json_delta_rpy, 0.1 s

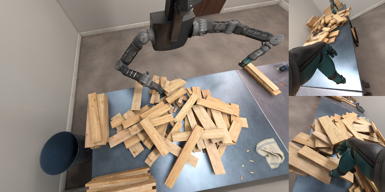R 426 -210 918, -15 -5 -99, 42 90 -11, 69, tips 15 5 125, 21 88 125, 4 88 125, -12 89 122. L 335 650 977, -1 0 -100, -38 93 0, 83, tips 15 2 124, 21 -96 126, 4 -96 125, -13 -96 122. Base. Camera 857 -339 1809, -40 1 -92, 17 98 -6

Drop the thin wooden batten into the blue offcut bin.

{"right": {"position": {"x": -1.7, "y": -1.3, "z": -12.5}, "grip": 0.65, "thumb": {"thumb_x": -0.2, "thumb_y": 4.2, "thumb_z": 0.8}, "index": {"index_x": 0.0, "index_y": -6.1, "index_z": 1.0}, "middle": {"middle_x": 0.0, "middle_y": -5.2, "middle_z": 0.0}, "ring": {"ring_x": 0.0, "ring_y": -5.4, "ring_z": 0.0}}}
